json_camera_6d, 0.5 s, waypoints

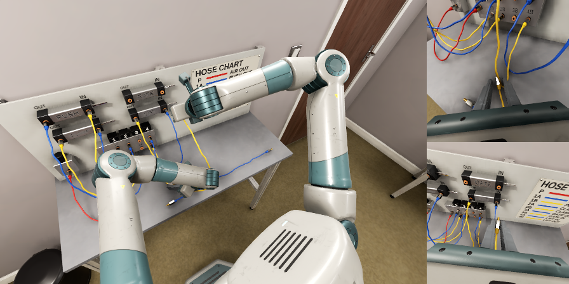R -121 -105 734, -40 -2 92, 86 -35 37, 14. L -195 201 932, -70 22 67, 38 -69 62, 29. Base. Camera 868, 6 -65 -75
{"right": {"position": [-0.121, -0.105, 0.734], "rotation": [-0.309, -0.938, -0.155, 0.863, -0.345, 0.370], "gripper": 0.014}, "left": {"position": [-0.195, 0.201, 0.932], "rotation": [-0.601, -0.693, -0.398, 0.379, -0.685, 0.622], "gripper": 0.029}, "base": [0.000, 0.000, 0.000]}

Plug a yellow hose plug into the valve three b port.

{"right": {"position": [-0.121, -0.106, 0.736], "rotation": [-0.310, -0.938, -0.153, 0.863, -0.345, 0.369], "gripper": 0.000}, "left": {"position": [-0.194, 0.190, 0.920], "rotation": [-0.605, -0.694, -0.391, 0.381, -0.683, 0.623], "gripper": 0.030}, "base": [0.000, 0.000, 0.000]}
